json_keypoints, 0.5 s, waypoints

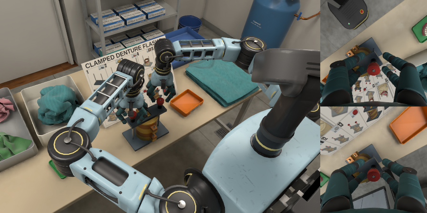R 503 -76 185, 0 0 -100, -56 -83 0, 37, tips 19 -27 131, 19 26 131, -19 28 131, -19 -28 131. L 478 78 183, 0 -1 -100, 59 81 0, 37, tips 19 27 131, 19 -26 131, -19 -28 131, -19 28 131. Base. Camera -21 401 900, 50 -46 -74, -62 -78 7
{"right": {"points": [503.0, -76.2, 304.9, 519.5, -52.3, 184.9, 487.4, -99.8, 184.8], "thumb": [18.6, -27.5, 131.2], "index": [18.6, 26.1, 131.0], "middle": [-18.6, 27.6, 131.0], "ring": [-18.6, -27.7, 131.0]}, "left": {"points": [477.9, 79.0, 303.5, 494.7, 101.4, 183.3, 461.2, 55.3, 183.6], "thumb": [18.6, 27.2, 131.0], "index": [18.6, -26.1, 130.8], "middle": [-18.6, -27.6, 130.9], "ring": [-18.6, 27.5, 131.0]}, "base": [0.0, 0.0, 0.000]}

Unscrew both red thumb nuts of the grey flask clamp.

{"right": {"points": [482.7, -82.7, 303.4, 510.0, -93.6, 183.3, 454.5, -72.3, 183.4], "thumb": [18.6, -27.5, 130.9], "index": [18.6, 27.8, 131.2], "middle": [-18.6, 29.1, 131.1], "ring": [-18.6, -27.9, 131.1]}, "left": {"points": [501.2, 84.5, 303.3, 528.9, 73.1, 183.4, 474.0, 96.2, 183.3], "thumb": [18.6, 28.0, 130.9], "index": [18.6, -28.2, 130.8], "middle": [-18.6, -29.0, 130.8], "ring": [-18.6, 28.8, 130.9]}, "base": [0.0, -0.1, 0.000]}
